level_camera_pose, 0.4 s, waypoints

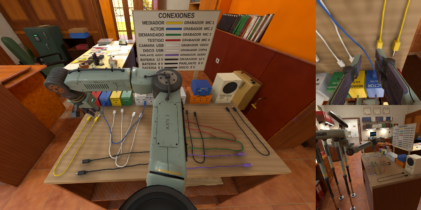R -326 424 429, 3 94 34, -100 0 7, 28. Base. Head 0 41. Camera 504, 0 66 75, 100 0 0
R418606357503594534400500507028 B500500500 E500500

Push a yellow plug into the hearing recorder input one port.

R411607356503594534400500508028
